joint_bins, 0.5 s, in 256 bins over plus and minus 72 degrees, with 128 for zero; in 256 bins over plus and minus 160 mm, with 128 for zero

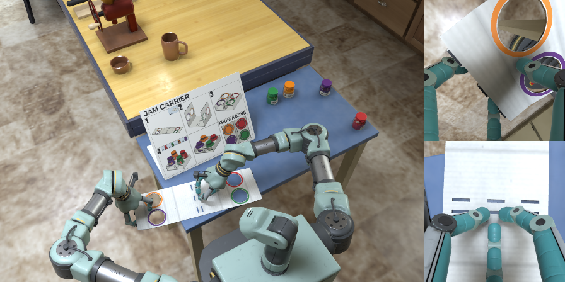R joints 81 33 -90 113 -117 65 -78, 463 6 844, 10 53 -84, 78 -56 -26, 14, tips 0 -15 147, 13 8 147, -13 8 147. L joints 93 47 -103 94 -104 87 -83, 513 242 830, -4 -20 -98, -20 -96 20, 62, tips 0 39 146, 34 -20 146, -34 -20 146. Torso joints 279. Base. Camera -232 274 2143, 55 -25 -79, -45 -89 -3

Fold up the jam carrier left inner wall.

128 128 128 128 128 128 128 50 128 128 128 128 128 128 127 128 128 138 115 121 136 115 141 144 111 128 128 128 128 128 129 128 128 129 128 128 128 128
